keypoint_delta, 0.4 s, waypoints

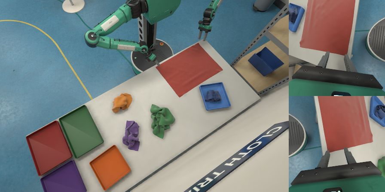R 90 1158 737, 55 81 -18, 46 -48 -74, 49. L 513 1160 998, -9 82 -56, -46 47 76, 50. Base. Camera 2015, -1 94 35, 100 1 0

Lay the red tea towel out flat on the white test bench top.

R451570558556459433538406464 L473565567535460419514414451 B500500500
